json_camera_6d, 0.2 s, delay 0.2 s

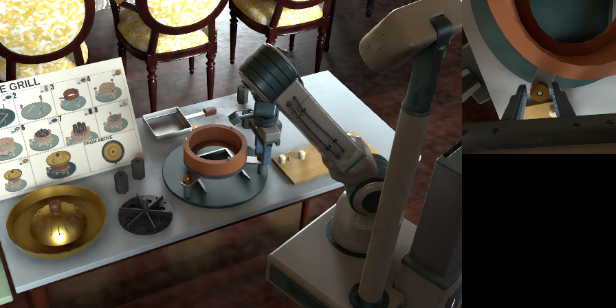R 86 6 1869, -3 77 63, -36 -60 72, 36. Base. Camera 1259, 3 -77 -63
{"arm": {"position": [0.086, 0.006, 1.869], "rotation": [-0.933, 0.203, -0.296, -0.357, -0.601, 0.715], "gripper": 0.036}, "base": [0.000, 0.000, 0.000]}

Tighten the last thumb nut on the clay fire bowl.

{"arm": {"position": [0.086, 0.006, 1.870], "rotation": [-0.358, 0.581, -0.731, -0.933, -0.250, 0.259], "gripper": 0.036}, "base": [0.000, 0.000, 0.000]}
